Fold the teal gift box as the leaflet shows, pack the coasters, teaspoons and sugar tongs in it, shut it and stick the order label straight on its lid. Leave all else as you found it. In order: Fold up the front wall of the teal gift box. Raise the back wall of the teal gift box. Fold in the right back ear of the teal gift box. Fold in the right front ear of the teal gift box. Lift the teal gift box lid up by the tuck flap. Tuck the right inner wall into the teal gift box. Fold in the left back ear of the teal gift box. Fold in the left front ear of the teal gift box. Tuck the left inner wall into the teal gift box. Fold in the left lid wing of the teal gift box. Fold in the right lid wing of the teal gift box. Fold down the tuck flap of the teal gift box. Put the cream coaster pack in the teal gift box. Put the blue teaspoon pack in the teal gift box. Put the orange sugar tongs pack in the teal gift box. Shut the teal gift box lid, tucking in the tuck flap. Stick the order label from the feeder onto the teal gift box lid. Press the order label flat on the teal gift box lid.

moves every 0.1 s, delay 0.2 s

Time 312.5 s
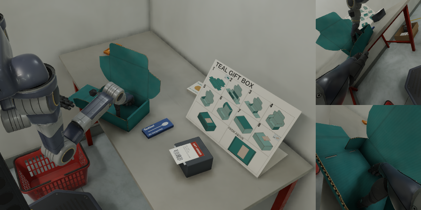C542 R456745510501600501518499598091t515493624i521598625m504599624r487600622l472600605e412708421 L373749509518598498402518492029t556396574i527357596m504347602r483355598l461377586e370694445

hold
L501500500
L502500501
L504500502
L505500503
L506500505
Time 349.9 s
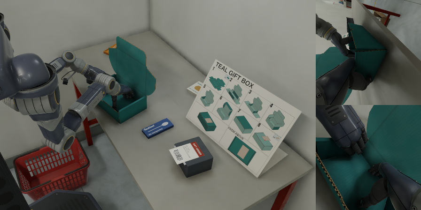C542 R453744526501600501540498592090t515493624i521598625m503597625r487600622l472600605e410705431 L433741557549572550431496573003t517452621i521434624m504433624r487434621l472432609e349710491

R499513497
hold
R499514496
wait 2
Lt501483491i499508498m500504498r500502500
Lt500501500i500501500m500501500r500501500
Lt500501500i500499500m500499500r500499500l500498500
Lt500502500i500497500m500497500r500497500l500497500
Lt500502500i500496500m500496500r500495500l500495500
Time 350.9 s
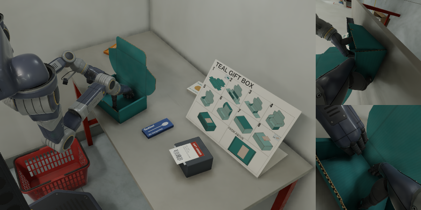C542 R453744526501600501540498591090t514492624i521598625m503596625r487600622l472600605e410705432 L433741556549572550431496573006t517454622i521433624m504433624r487433621l472431609e349710491

Lt499514501i500491501m500492500r500492500l500492500
Lt498529502i500484501m500486501r500487500l501490500
Li500488501m500490501r500490500l500493500
Lt499517501i500495500m500496500r500496500l500496500
